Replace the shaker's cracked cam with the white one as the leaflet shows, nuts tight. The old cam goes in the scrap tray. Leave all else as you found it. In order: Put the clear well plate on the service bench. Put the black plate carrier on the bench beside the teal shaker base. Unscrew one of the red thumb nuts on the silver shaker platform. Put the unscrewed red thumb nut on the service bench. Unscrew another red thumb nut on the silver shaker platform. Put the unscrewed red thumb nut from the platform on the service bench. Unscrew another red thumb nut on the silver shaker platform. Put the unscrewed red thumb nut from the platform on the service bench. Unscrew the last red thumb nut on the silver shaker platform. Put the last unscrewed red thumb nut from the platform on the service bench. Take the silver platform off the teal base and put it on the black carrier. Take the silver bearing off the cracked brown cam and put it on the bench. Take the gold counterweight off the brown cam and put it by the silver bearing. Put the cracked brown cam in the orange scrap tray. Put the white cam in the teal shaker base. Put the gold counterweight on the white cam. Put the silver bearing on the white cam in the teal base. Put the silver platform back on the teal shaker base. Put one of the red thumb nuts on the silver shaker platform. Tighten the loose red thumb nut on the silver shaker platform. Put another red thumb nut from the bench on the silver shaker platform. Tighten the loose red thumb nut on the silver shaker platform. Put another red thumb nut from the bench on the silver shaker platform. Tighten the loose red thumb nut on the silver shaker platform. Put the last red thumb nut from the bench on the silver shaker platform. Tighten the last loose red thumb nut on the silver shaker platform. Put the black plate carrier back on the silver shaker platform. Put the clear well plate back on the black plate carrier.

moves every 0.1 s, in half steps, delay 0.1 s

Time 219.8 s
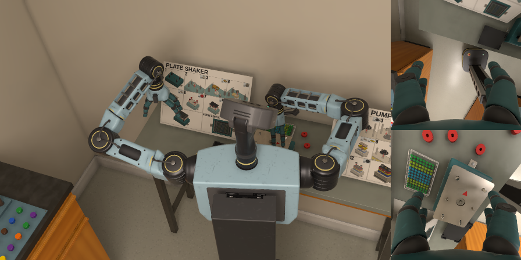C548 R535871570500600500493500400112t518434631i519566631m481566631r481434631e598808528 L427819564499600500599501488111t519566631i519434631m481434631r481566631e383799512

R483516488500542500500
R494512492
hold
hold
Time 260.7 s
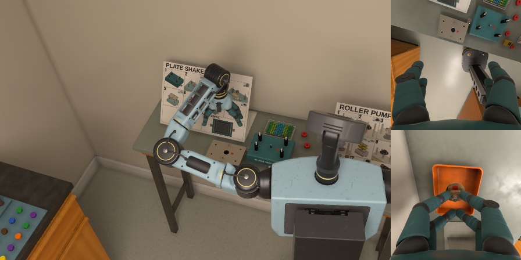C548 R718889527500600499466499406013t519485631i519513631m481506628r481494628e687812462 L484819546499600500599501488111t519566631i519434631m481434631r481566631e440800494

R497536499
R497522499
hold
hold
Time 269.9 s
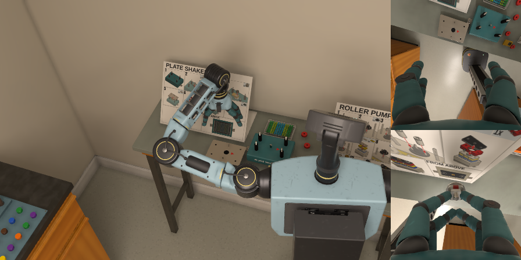C548 R663869503501600500596499473013t519486631i519514631m481506628r481494628e685807431 L484819546498600500599502488111t519566631i519434631m481434631r481566631e440799494

R385452571501576502500
R387454570501576502500
R387454570501576502500
R387454570501576502500e475482650 Le500502500
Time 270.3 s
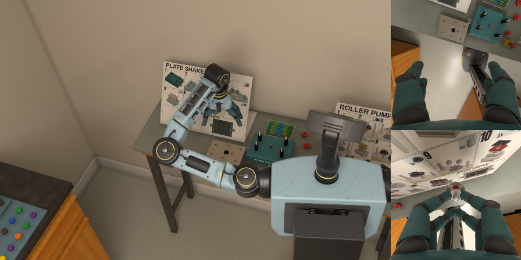C548 R643861515501600500575499434013t519486631i519514631m481506628r481494628e688808454 L484819546498600500599502488111t519566631i519434631m481434631r481566631e440799494

R385452571501576502500
R386452568500576500500
R386452568501576502500
R386450568501576502500
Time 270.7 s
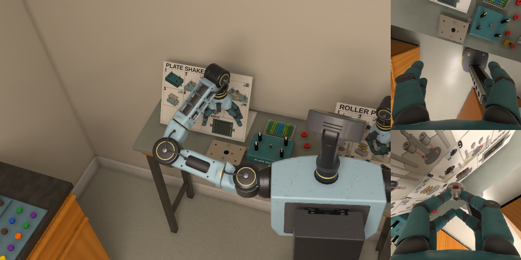C548 R621852529501600499534499406013t519486631i519514631m481506628r481494628e679803485 L484819546498600500599502488111t519566631i519434631m481434631r481566631e440799494

R386448568503576501500
R388450567503576501500
R392456566503572501500e404464586
R401470561503566501500e408472571
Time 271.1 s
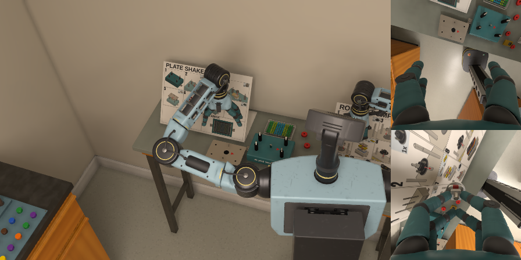C548 R604845540501600499496499400013t519486631i519514631m481506628r481494628e668800499 L484819546498600500599502488111t519566631i519434631m481434631r481566631e440799494

R422500546503552501500
R449528532503536501500
R477542516503520501500
R494538505
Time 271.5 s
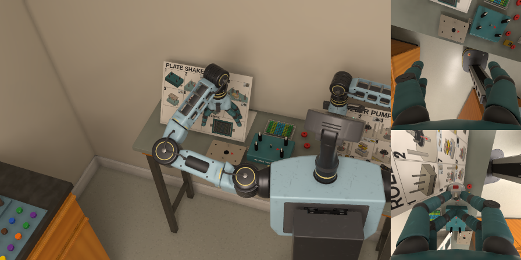C548 R588843549501600499464499407013t519486631i519514631m481506628r481494628e654797510 L483819546499600500599501488111t519566631i519434631m481434631r481566631e440799494

R503524501
R504512498501500502500
hold
hold
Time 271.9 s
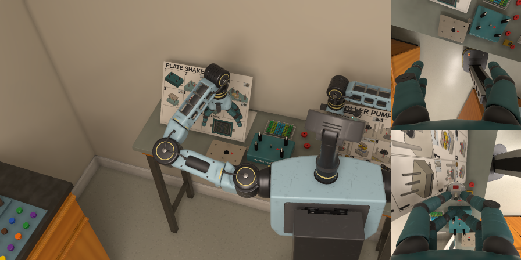C548 R587848550500600500460500408013t519486631i519514631m481506628r481494628e654799511 L484819546499600500599501488111t519566631i519434631m481434631r481566631e440799494

hold
Ri500482492
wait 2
R505498497
hold
